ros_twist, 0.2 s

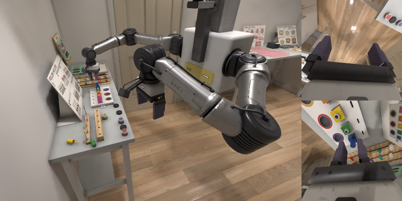R 530 -546 131, 0 0 -100, 88 -48 0, 28. L 495 164 286, 0 0 -100, 0 -100 0, 94. Base. Camera 735 554 601, -45 -72 -53, -85 53 0

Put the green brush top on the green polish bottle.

right_twist: {linear: {x: 0.000, y: 0.000, z: 0.000}, angular: {x: 0.00, y: 0.00, z: 0.00}}
right_gripper: {position: 0.028}
left_twist: {linear: {x: 0.000, y: 0.000, z: 0.000}, angular: {x: 0.00, y: 0.00, z: 0.00}}
left_gripper: {position: 0.094}
cmd_vel: {linear: {x: -0.111, y: 0.026}, angular: {z: 0.43}}
